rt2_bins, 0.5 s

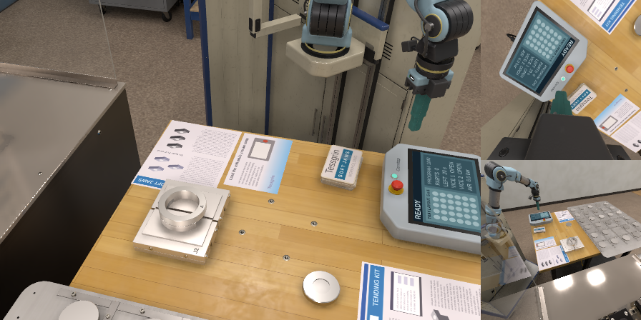R 625 -252 209, -1 1 -100, -27 -96 0, 0. Camera 1144 -999 847, -64 37 -67, 51 86 -1

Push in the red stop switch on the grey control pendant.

0 141 101 80 128 127 121 250
